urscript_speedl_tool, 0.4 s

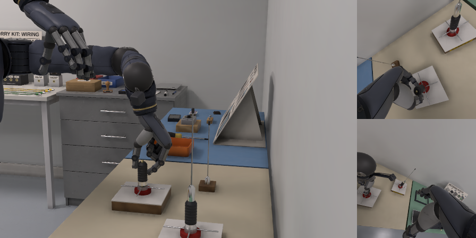R -223 102 837, 0 100 0, 89 0 -45, 96, tips 15 -12 123, 21 106 124, 4 106 125, -13 107 122, -28 104 102. L -82 357 991, -42 91 0, -91 -42 -2, 11, tips 15 -28 124, 15 -64 125, 6 -44 67, -10 -40 59, -21 -41 54. Camera 450, 0 23 97, 100 -1 0

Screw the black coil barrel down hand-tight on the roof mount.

speedl(in_tool([0.000, 0.000, 0.000, 0.00, 0.00, 0.00]), a=5) # right
rq_move(0) # right
set_thumb([0.000, 0.000, 0.000]) # right
set_index([0.000, 0.000, 0.000]) # right
set_middle([0.000, 0.000, 0.000]) # right
set_ring([0.000, 0.000, 0.000]) # right
set_little([0.000, 0.000, 0.000]) # right
speedl(in_tool([0.009, 0.003, 0.002, 0.00, -0.90, 1.92]), a=5) # left
rq_move(255) # left
set_thumb([0.000, 0.000, 0.000]) # left
set_index([0.000, 0.000, 0.000]) # left
set_middle([0.000, 0.000, -0.008]) # left
set_ring([0.000, -0.003, -0.004]) # left
set_little([-0.001, -0.002, -0.006]) # left
